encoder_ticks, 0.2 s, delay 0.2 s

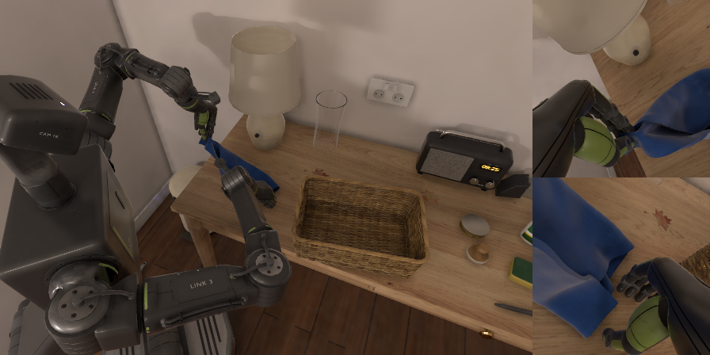R joints 78 6 -93 94 -129 72 -105, 442 117 33, -16 4 -99, 93 34 -14, 52, tips 15 13 124, 21 80 125, 4 80 125, -13 81 122, -28 82 109. L joints 126 68 -105 132 88 -102 104, 359 288 227, -14 -14 -98, -70 -68 20, 0, tips 15 -32 124, 21 -48 125, 5 -47 125, -13 -47 122, -28 -49 109. Torso joints 330. Camera 263 -506 863, 23 64 -73, 93 -36 -3
2938,2120,987,3116,585,2866,856,52,15,13,124,21,80,125,4,80,125,-13,81,122,-28,82,109,3487,2817,854,3548,3047,885,3232,0,15,-32,124,21,-48,125,5,-47,125,-13,-47,122,-28,-49,109,330

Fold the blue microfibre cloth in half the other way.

2931,2120,982,3113,579,2861,858,52,15,13,124,21,80,125,4,81,125,-13,81,122,-28,83,109,3487,2817,854,3548,3048,885,3231,0,20,-73,104,18,-25,112,5,-35,119,-13,-47,122,-28,-50,109,330
